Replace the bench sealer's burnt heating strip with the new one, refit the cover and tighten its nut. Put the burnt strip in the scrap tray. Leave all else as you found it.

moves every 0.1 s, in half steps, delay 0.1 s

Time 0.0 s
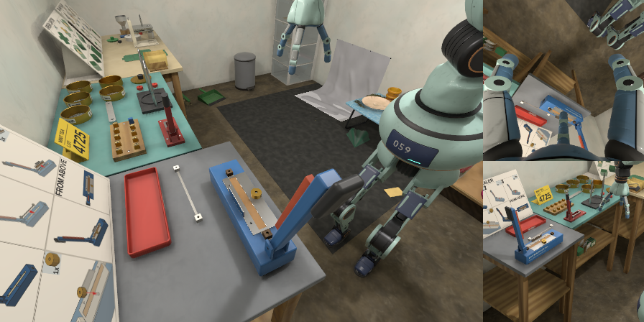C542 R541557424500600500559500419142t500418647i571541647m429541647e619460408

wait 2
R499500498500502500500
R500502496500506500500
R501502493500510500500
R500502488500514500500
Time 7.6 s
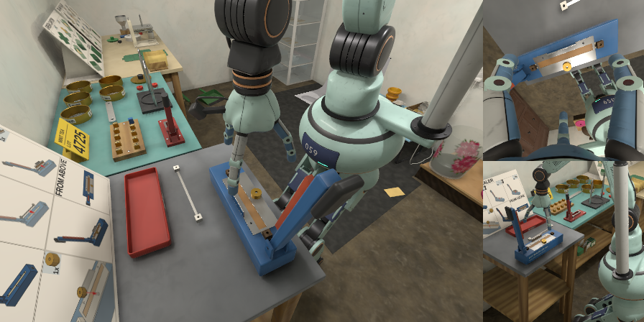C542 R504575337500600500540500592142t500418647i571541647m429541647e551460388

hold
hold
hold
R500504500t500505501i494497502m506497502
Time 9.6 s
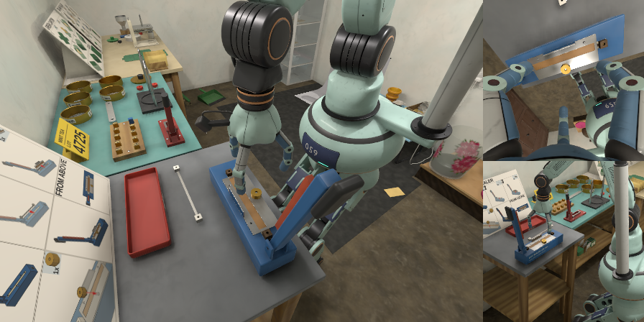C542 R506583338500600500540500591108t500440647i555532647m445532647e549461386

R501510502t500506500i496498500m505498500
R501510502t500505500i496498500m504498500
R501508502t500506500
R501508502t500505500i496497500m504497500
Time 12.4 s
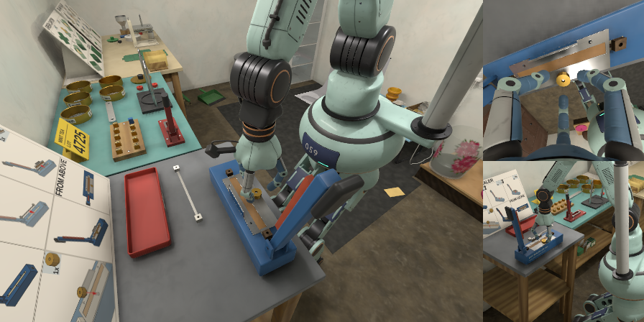C542 R508600340500600500540500592049t500467647i528516647m472516647e541467378

R500514500
hold
hold
R502504499
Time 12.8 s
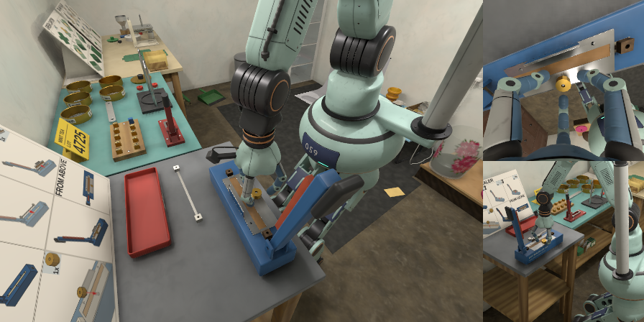C542 R508603340500600500540500591049t500467647i528516647m472516647e540468377

R502508499t500505500i495497500m504498500
hold
Rt500505500i495497500m504498500
Rt500505500i495497500m504497500
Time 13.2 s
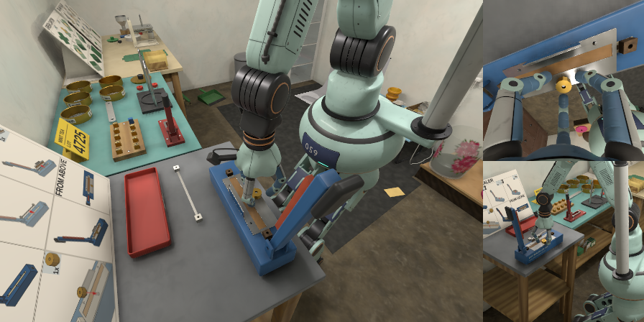C542 R508604340500600500540500591042t500471647i525514647m475515647e539468376

Rt500505500i495497500m504497500
Rt500505500i495497500m504497500
Rt500505500i495497500m505498500
Rt500505500i495497500m505498500
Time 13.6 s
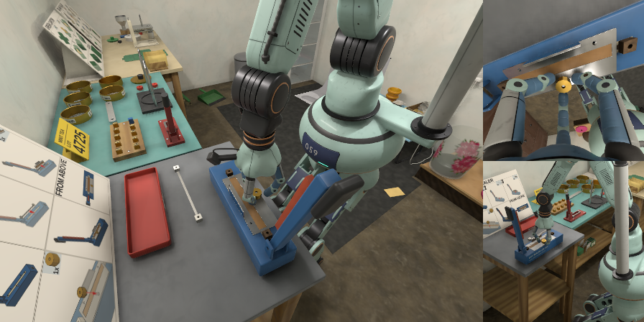C542 R508604340500600500540500591030t500477647i519511647m479512647e539468376

Rt500505500i495497500m505498500
Rt500505500i499499499m505497500
Rt500500499m504497500
Rt500509496i487493494m510494495
Rt500525485i468481477m529483478
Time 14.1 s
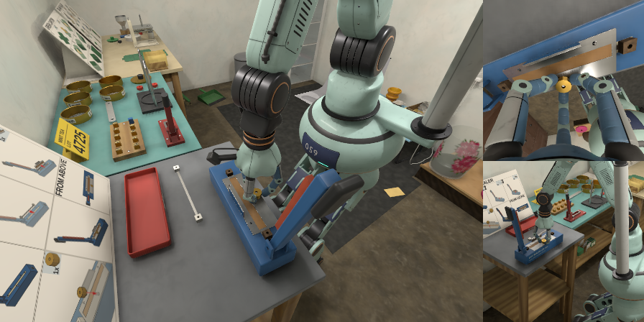C542 R508604340500600500540500592023t500480647i517510647m484510647e539468376

Rt500533478i459477464m537478465
Rt500532479i461478465m536479467
Ri461478466
hold
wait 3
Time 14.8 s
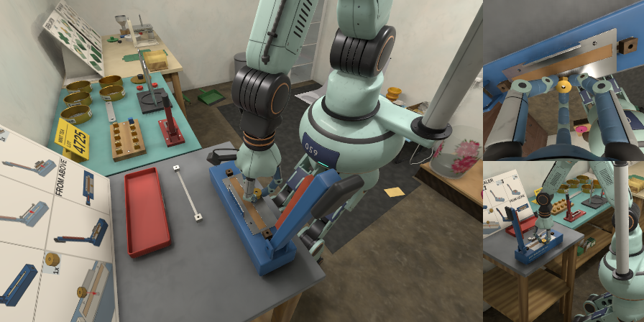C542 R508604340500600500540500592018t500483646i515509646m486509646e539469376

hold
R502496499
hold
Rt500533478i460477462m537478465
Rt500536474i457475456m540476459
R500498500500494500500t500540467i453473445m544474448
R501496502500464500500
R503496501500434500500t500539470i455474450m543475452
R503496501500418500500t500534476i458475459m540477461
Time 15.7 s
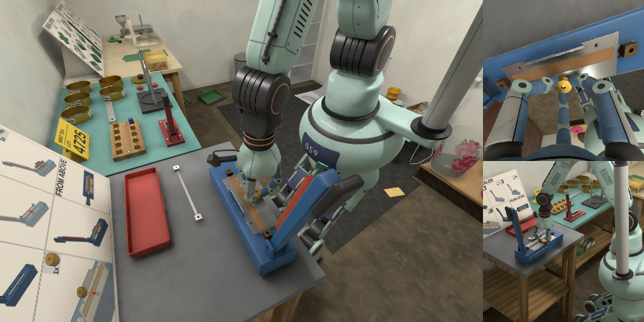C542 R508604340500600500530500596017t500483645i514509646m486508646e539468376

R503496501500416500500t500535474i458474456m541476458
R503496501500416500500t500538470i455473449m543475451
R503496501499414498500t500540468i454472446m545474448
R503496501501414497500
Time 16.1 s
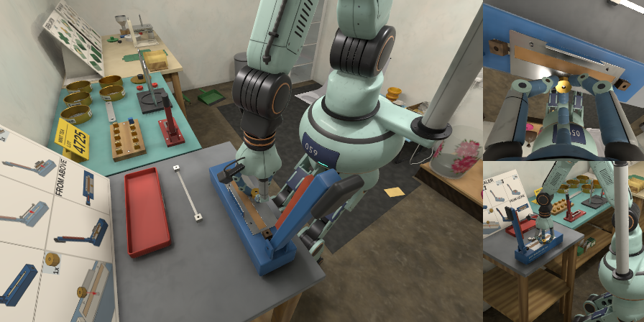C542 R508604340499600500469500595017t500483645i514509646m485508646e540468376

R503496501502414499500
R503496501500416500500
R503496501500416500500
R503496501500416500500
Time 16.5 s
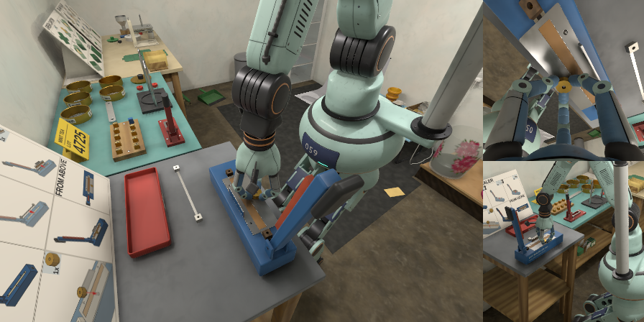C542 R508604340500600500418499557017t500484645i514509646m486509646e539468376

R503496501499422498500
R503496501499452498500
hold
hold
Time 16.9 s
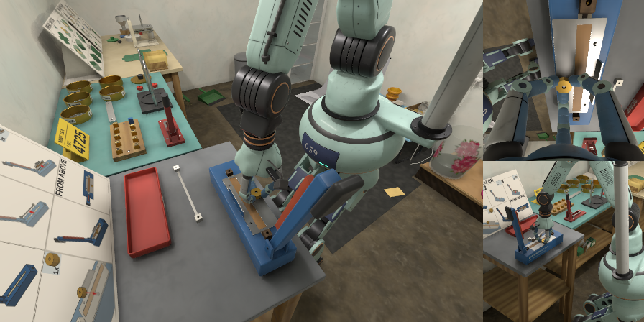C542 R508604340500600500400500508017t500484645i514509646m485509646e539468376

R502496499502500499500
hold
R503496501500500500500
Rt500539469i455471446m545475447
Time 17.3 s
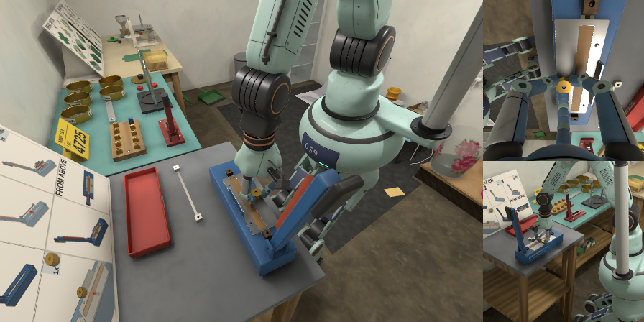C542 R508604340500600500400500506017t500484645i514509646m485509646e539468376

hold
R502496499500494500500
R502496499500466500500
R502496499502434499500
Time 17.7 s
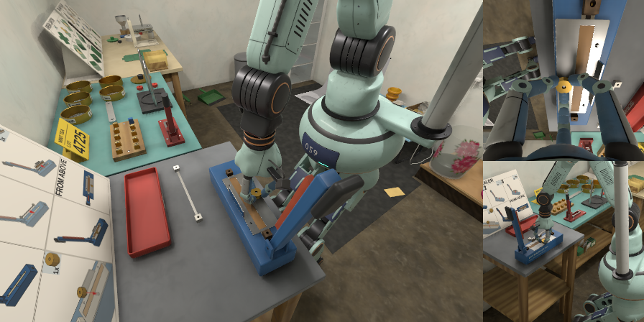C542 R508604340499600500400499505017t500484645i515509646m486509646e539468376

R502496499502418499500
R502496499500414500500
R502496499500416500500
R502496499502416499500
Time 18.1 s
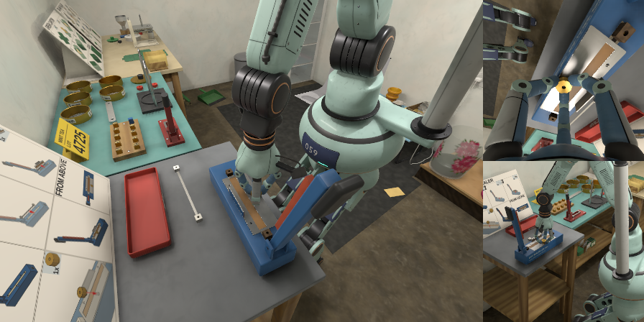C542 R508604340499600500413499450017t500484645i515508646m486509646e539468376

R502496499502416499500
R502494499500416500500
R502494499500416500500
R502496499500414500500
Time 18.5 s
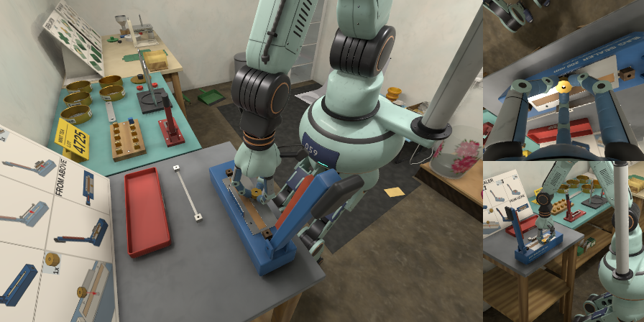C542 R508604340500600500459500409017t500484645i515508646m486509646e539468376

R503494501500416500500
R503494501500420500500
R503496501502450499500
hold
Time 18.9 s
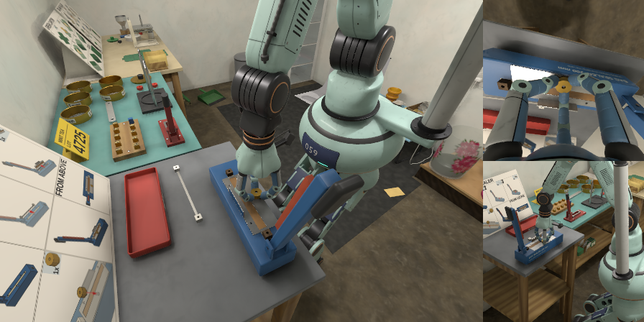C542 R508604340500600499521500402017t500483645i515508646m486509646e539468376

hold
hold
R504494500500466500500
R504494500500430500500
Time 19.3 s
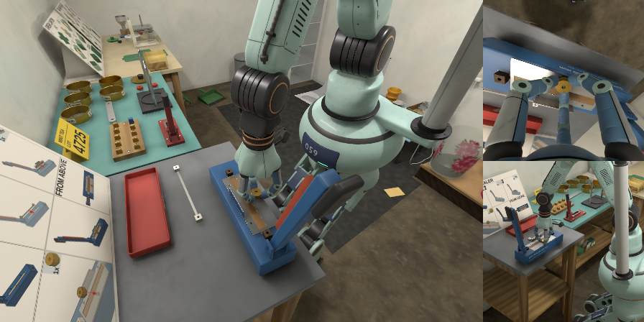C542 R508604340500600500528500404017t500484645i515508646m486509646e539468376

R503494501500418500500
R503494501500418500500
R503494501500416500500
R503494501500416500500
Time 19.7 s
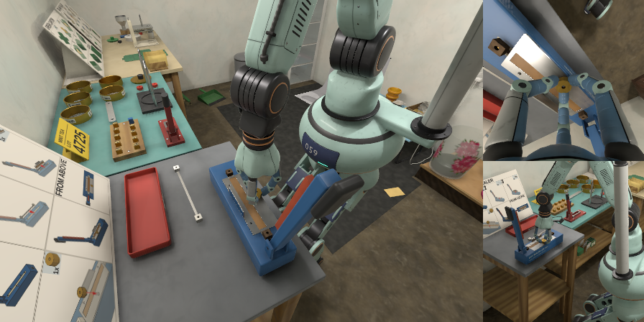C542 R508604340500600500575500434017t500483645i515508646m486509646e539468376

R503494501500416500500
R503494501500416500500
R503494501500418500500
R503492501498418501500
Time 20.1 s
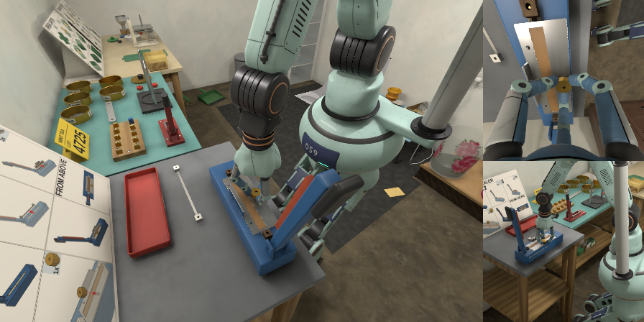C542 R508604340500600500600500491017t500483645i515508646m486509646e539468376

R503492501498416501500
R503492501500422500500i453474446m544474447
R503492501500452500500
hold
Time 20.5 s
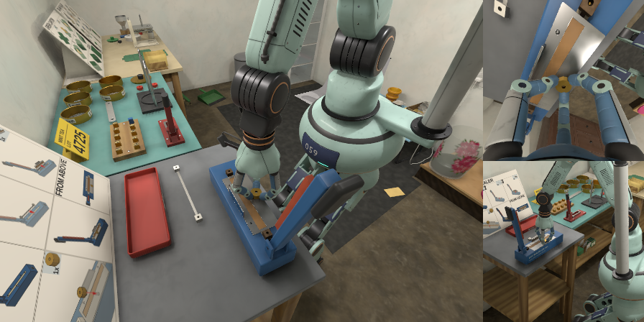C542 R508604340500600500587500550017t500483645i515508646m486509645e539468376

hold
R503492501500500500500
R503494501
hold
R503496501t501532479i461476463m538478463
Rt500512494i484490491m516491491
Rt500499500i501500500m499500500
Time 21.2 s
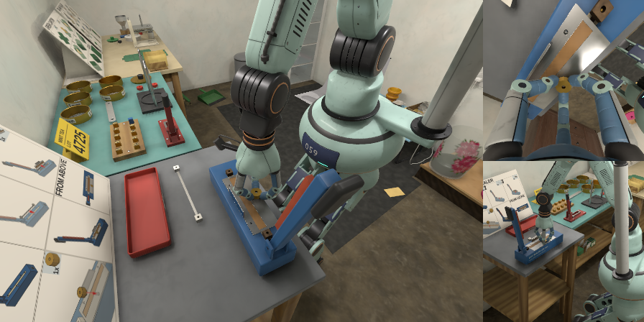C542 R508604340500600500583500556017t500483645i514509646m486508646e539468376

Rt500497500i502502500m498502500
Rt500496500i504503500m496503500
Rt500490500i510506500m491506500
Rt500489500
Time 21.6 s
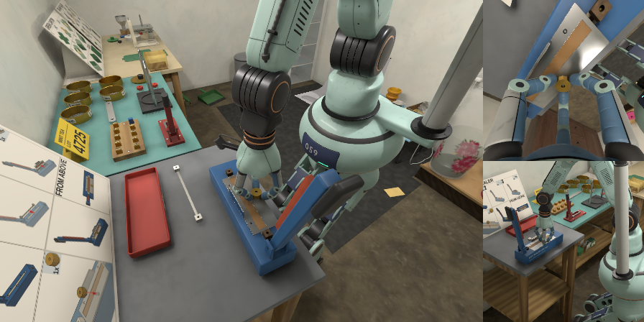C542 R508603340500600500583500556025t500479646i517510647m483510646e540468376

Rt500494501i506503500
Rt500499500
hold
R500500500500506500500t500501500
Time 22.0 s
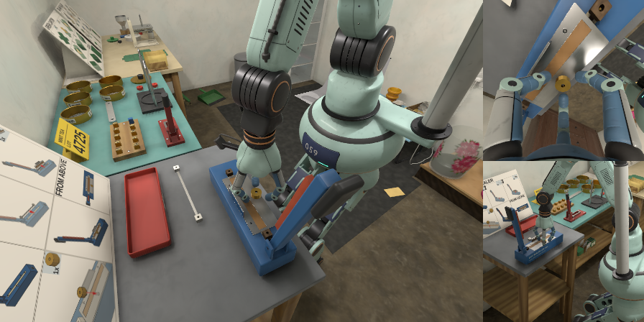C542 R508603340500600500583500556043t500470647i525515647m475515646e540468376

R500500500500542500500
R500500500500580500500
R500500500500596500500
R500500500500600500500
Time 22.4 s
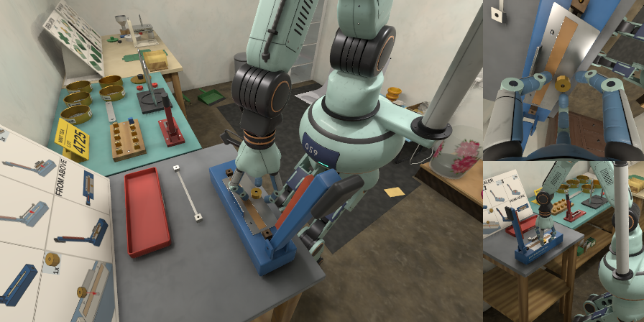C542 R508603340500600500596500528042t500471647i525515647m475515646e540468376

R500500500500600500500
R500500500500600500500
R500500500500600500500
R500500500500602500500
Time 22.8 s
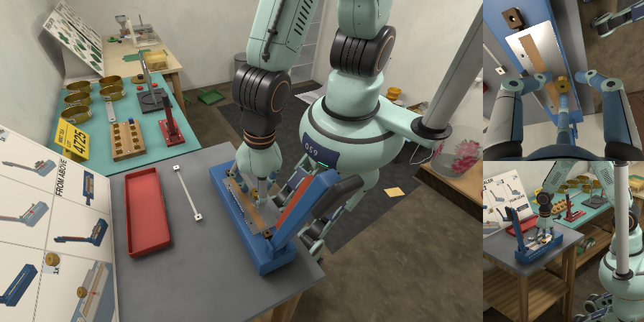C542 R508603340500600500589500454042t500471647i525515647m475515646e540468376

R500500500500602500500
R500500500500600500500
R500500500500598500500
R500500500500600500500
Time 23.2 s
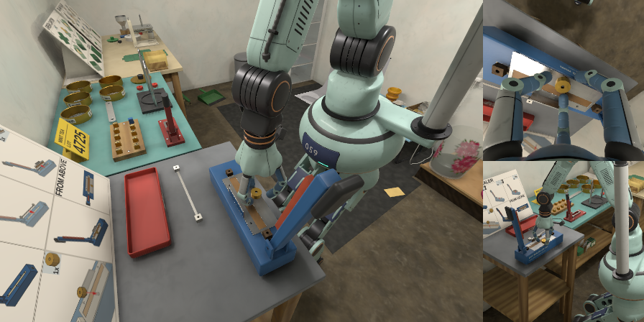C542 R508603340500600500532500405042t500471647i525515647m475515646e540468376

R500500500500598500500
R500500500500602500500
R500500500500600500500
R500500500500598500500
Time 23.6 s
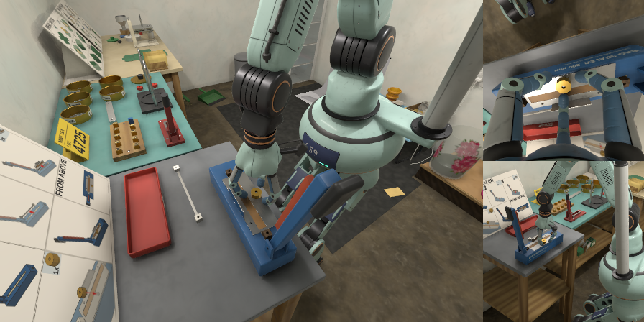C542 R508603340500600500457500410042t500471647i525515647m475515646e540468376

R500500500500598500500
R500500500500598500500
R500500500498600501500
R500500500498602501500
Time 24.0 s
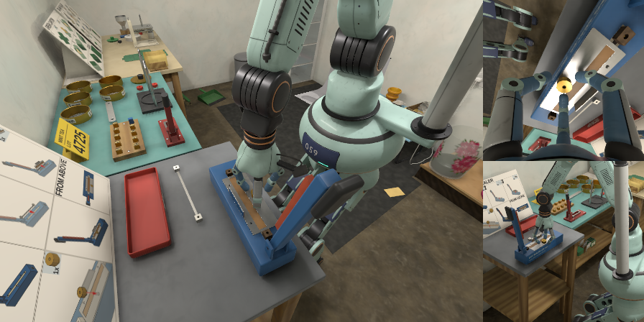C542 R508603340500600501407500463042t500471647i525515647m475515646e540468376

R500500500500600500500
R500500500500600500500
R500500500500600500500
R500500500500600500500
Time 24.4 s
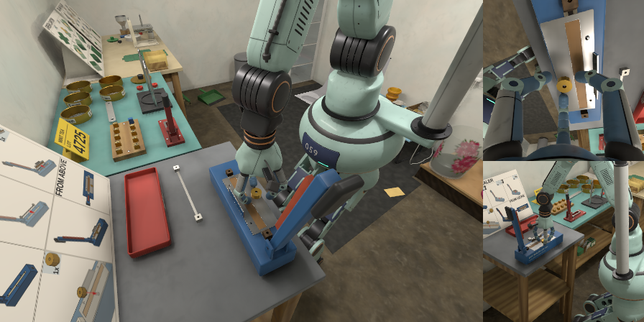C542 R508603340500600500407500538042t500471647i525515647m475515646e540468376

R500500500500598500500
R500500500498598501500
R500500500498600501500
R500500500500600500500
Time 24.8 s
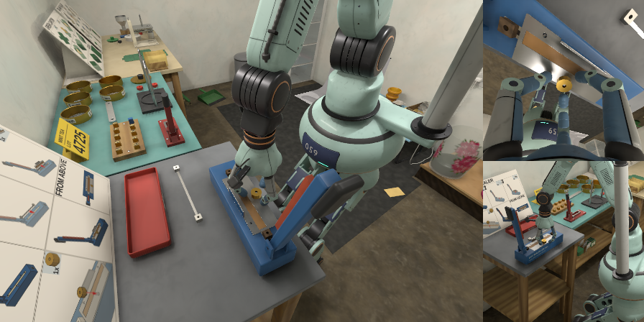C542 R508603340500600500459500591042t500471647i525515647m475515646e540468376

R500500500500602500500
R500500500500594500500
R500500500500558500500
R500500500500520500500
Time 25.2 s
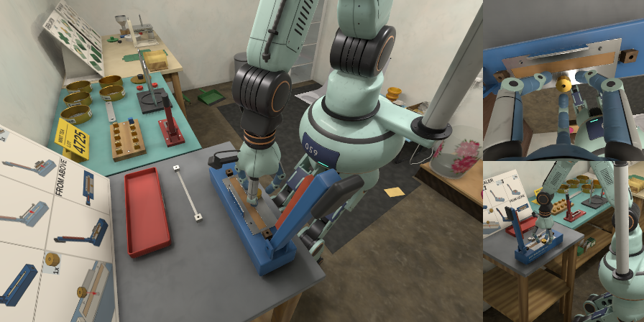C542 R508603340500600500532500595042t500471647i525515647m475515646e540468377

hold
Rt500505500i495497500m504498500
hold
Rt500505500m504498500
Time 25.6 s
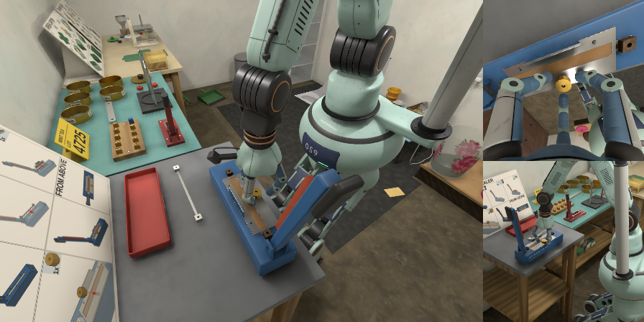C542 R508603340500600500541500591041t500472647i525514647m475515646e540468377

Rt500505500i495497500m504498500
Rt500505500i495497500m504498500
Rt500505500i495497500m504498500
Rt500505500i495497500m504497500
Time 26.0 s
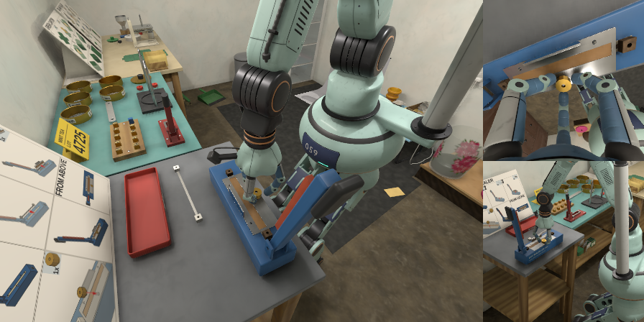C542 R508603340500600500540500592028t500479647i519511647m480512646e540468376

Rt500499500i499500499m504497500
Rt500499499m504497500
Rt500499499m504498500
Rt500510496i487492494m510494495
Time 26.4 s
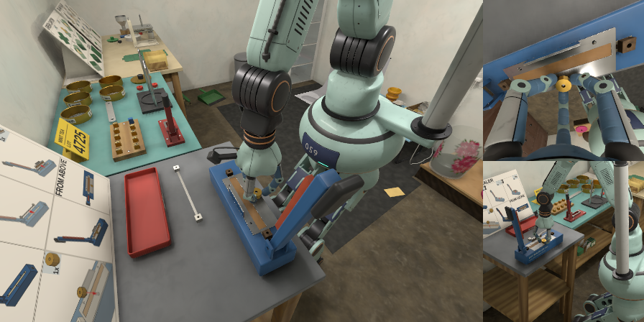C542 R508603340500600500540500592023t500479647i517510647m484509647e540468377

Rt500527486i468481478m529484478
Rt500534479i461477466m537479466
hold
R500500500500492500500t500531480
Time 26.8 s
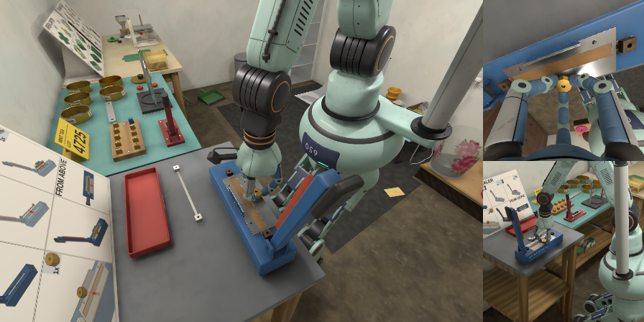C542 R508603340500600500540500592018t500482646i515509646m486508646e540468376

R500498500500456500500m535479468
R500498500500418500500
R503498501500402500500t500532478i461476464m537479465
R503498501500398500500t500536474i458474457m541477458
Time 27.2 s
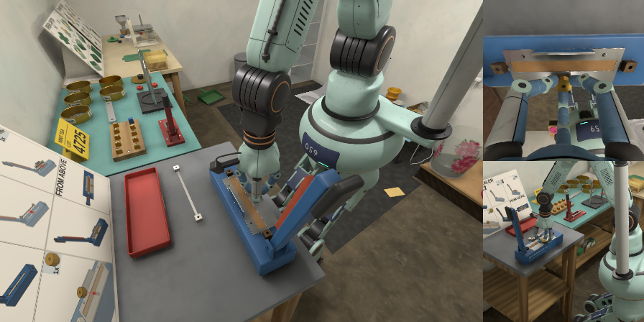C542 R508603340500600500500500600018t500483646i515510646m486508646e540468376

R502498499502396499500t500539469i456473450m543476451
R502496499502396499500t500540468i455472447m544475448
R502496499500396500500
R502496499500404500500
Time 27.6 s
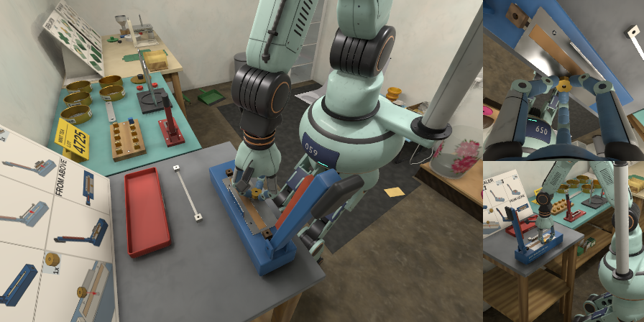C542 R508603340500600501429500570017t500484645i515510646m486508645e540468376

R502496499500440500500
hold
hold
hold
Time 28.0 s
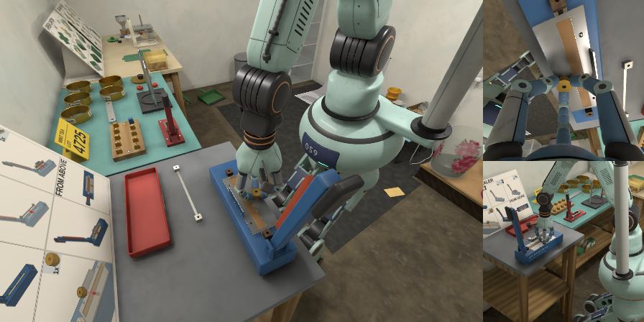C542 R508603340500600500408499540017t500484645i515510646m486509645e540468376

R502496499500458500500
R502494499500414500500
R502494499500398500500
R502496499499398498500
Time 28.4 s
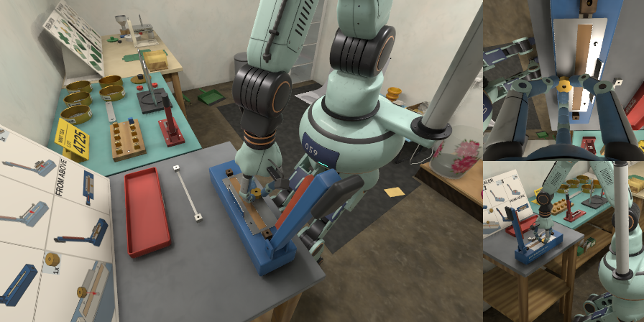C542 R508603340499600500400499500017t500484645i514511646m486508646e540468376

R502494499500396500500
R502494499500396500500
R502494499502398499500
R502494499502406499500
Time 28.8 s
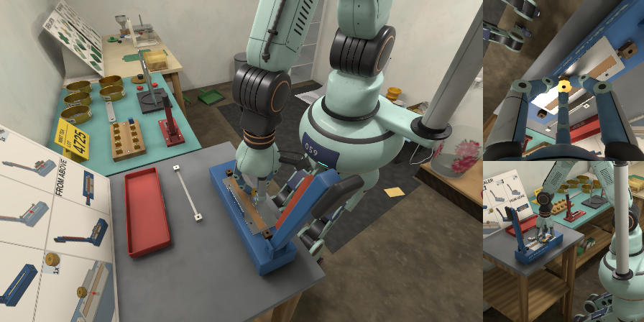C542 R508603340500600500430500429017t500484645i514511646m485508646e540468377

R502494499500440500500
R502494499500480500500
Rm546476448
R502494499500500500500
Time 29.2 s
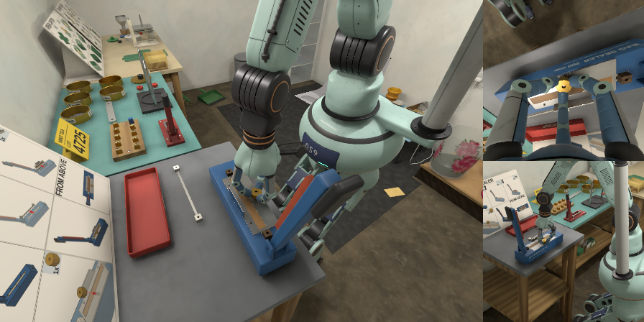C542 R508603340500600500460500408017t500484645i513511646m485508646e540468376

hold
R503494501500494500500
R502494499500460500500
R502494499500422500500
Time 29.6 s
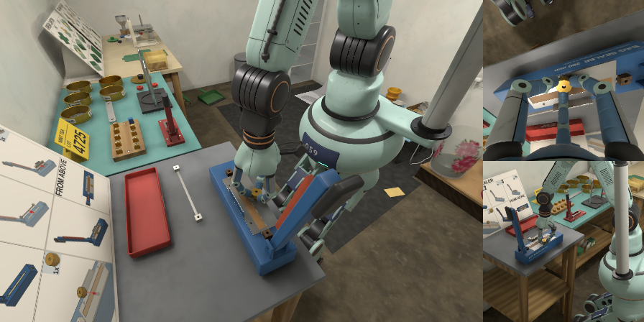C542 R508603340500600500466500406017t500484645i514511646m485508646e540468377

R503494501500406500500
R504494500500402500500
R504494500502402499500
R503494501502402499500
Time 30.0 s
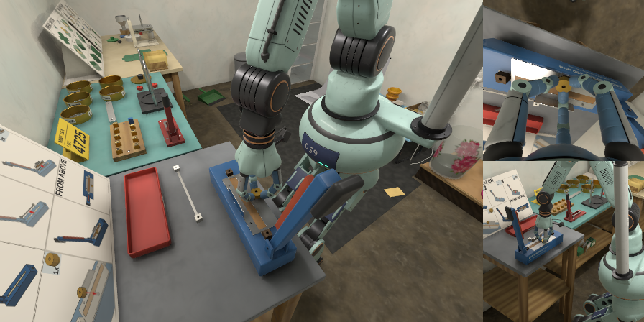C542 R508603340500600500535500406017t500483645i513510646m485508646e540468377

R503494501500402500500
R503494501500404500500
R503494501500402500500t499539469m546477448
R503492501500402500500
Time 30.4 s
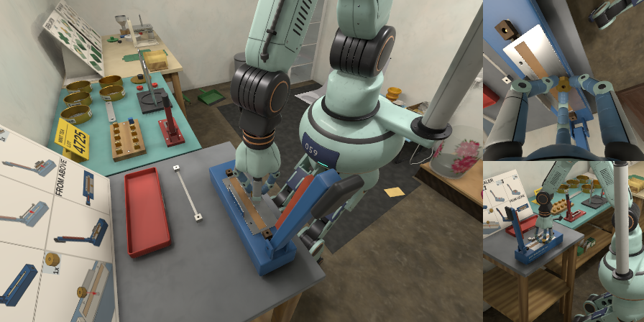C542 R508603340500600500589500455017t500483645i514510646m485508646e540468376

R503492501500400500500
R503494501500402500500
R503492501500404500500
R503492501500410500500
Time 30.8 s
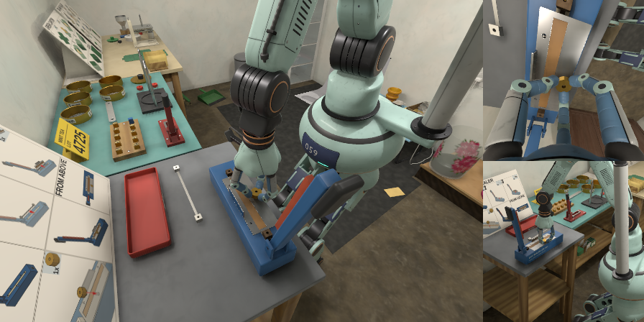C542 R508603340500600500596500529017t500483645i514510646m486509646e540468376

R503492501500444500500
hold
hold
R503492501498500501500
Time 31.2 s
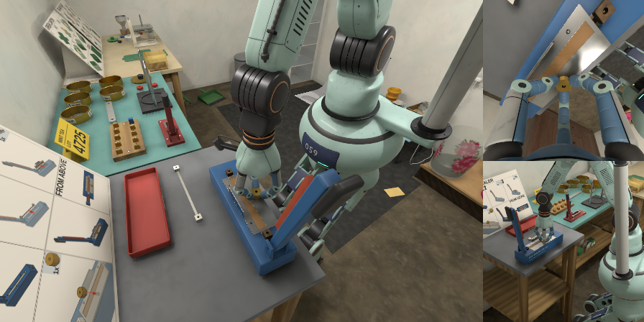C542 R508603340500600500581500559017t500483645i515510646m487509645e540468376

hold
Rt499539469i455472446m545476449
R503494501
R503496501
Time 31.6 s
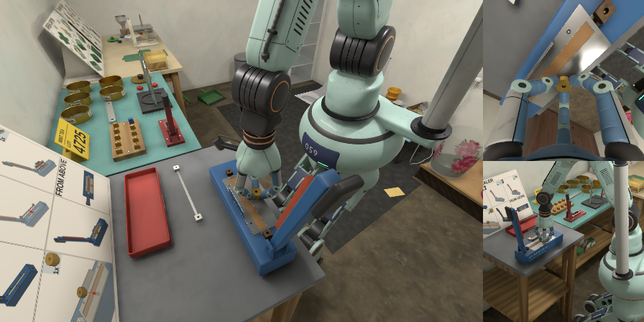C542 R508603340500600500580500560017t500483645i515509646m487509645e540468377

R501498502t499532479i461476463m538480465
Rt500512494i483490491m515492491
R503498501t500499500i500501500m499500500
Rt500497500i502502500m497501500
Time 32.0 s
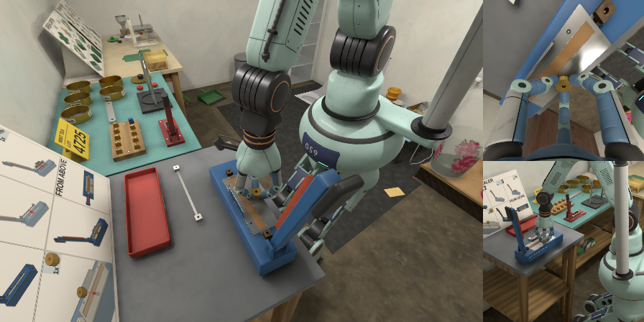C542 R508603340500600500580500559019t500482645i516509646m486509646e540468376

Rt500496500i503503500m496502500
Rt500490500i508505500m490506500
Rt500489500i508505500
Rt500494501i506503500m493503501
